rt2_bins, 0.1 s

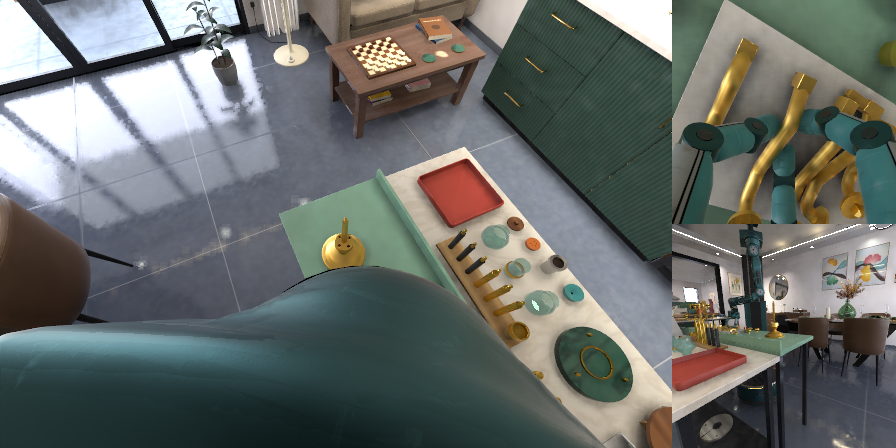R 191 -227 808, 16 -27 -95, -78 -62 5, 18, tips 0 -12 151, 16 9 152, -17 10 152. Base. Camera 91 18 1700, 44 13 -89, 28 -96 0

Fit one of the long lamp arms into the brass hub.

0 128 128 129 128 128 128 250 128 128 128 128 128 128 128 128 128 128 128 128
